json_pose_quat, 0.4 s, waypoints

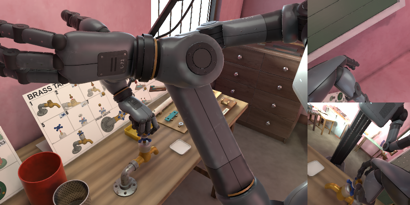R 548 -77 178, -7 4 -100, -88 46 9, 5, tips 17 31 108, 25 59 109, 6 45 63, -14 42 57. L 621 245 624, 93 -33 17, -33 -94 -2, 96, tips 17 13 122, 29 -106 123, 6 -107 125, -18 -107 121. Base. Camera 408 544 721, 14 -82 -55, -98 -18 0
{"right": {"position": [0.548, -0.077, 0.178], "rotation": [0.020, 0.516, -0.855, -0.038], "gripper": 0.005, "thumb": [0.017, 0.031, 0.108], "index": [0.025, 0.059, 0.109], "middle": [0.006, 0.045, 0.063], "ring": [-0.014, 0.042, 0.057]}, "left": {"position": [0.621, 0.245, 0.624], "rotation": [0.123, 0.633, -0.115, 0.755], "gripper": 0.096, "thumb": [0.017, 0.013, 0.122], "index": [0.029, -0.106, 0.123], "middle": [0.006, -0.107, 0.125], "ring": [-0.018, -0.107, 0.121]}, "base": [0.000, 0.000, 0.000]}

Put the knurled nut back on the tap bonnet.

{"right": {"position": [0.548, -0.078, 0.174], "gripper": 0.000, "thumb": [0.018, 0.036, 0.106], "index": [0.025, 0.054, 0.107], "middle": [0.006, 0.045, 0.064], "ring": [-0.013, 0.043, 0.056]}}
